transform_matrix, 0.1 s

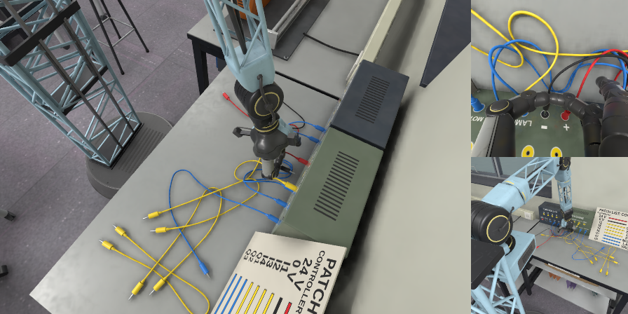R 825 -120 56, 34 -1 -94, 3 100 0, 0, tips 0 -11 159, 30 94 176, 0 7 161, -30 95 176. Camera 811 -469 712, -15 44 -89, 93 37 3
matrix: -0.941 0.031 0.337 0.825 0.028 1.000 -0.013 -0.120 -0.337 -0.003 -0.942 0.056; gripper: 0.000; thumb: 0.000 -0.011 0.159; index: 0.030 0.094 0.176; middle: 0.000 0.007 0.161; ring: -0.030 0.095 0.176

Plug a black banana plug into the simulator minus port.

matrix: -0.940 0.034 0.341 0.832 0.032 0.999 -0.011 -0.121 -0.341 0.001 -0.940 0.049; thumb: 0.000 0.003 0.149; index: 0.030 0.095 0.177; middle: 0.000 -0.017 0.144
